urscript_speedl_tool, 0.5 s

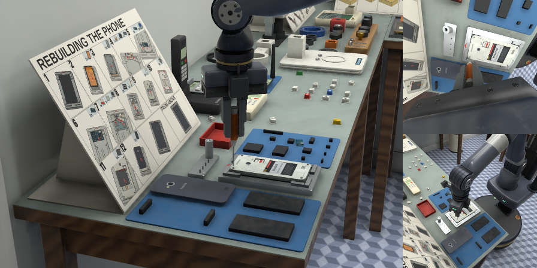R 53 436 1039, 0 100 0, 99 0 17, 13. Base. Camera 537, -1 39 92, 100 2 0

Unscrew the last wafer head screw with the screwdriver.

speedl(in_tool([0.003, -0.003, 0.001, 0.01, -0.01, 2.09]), a=5)
rq_move(255)
set_base([0.000, 0.000, 0.000])
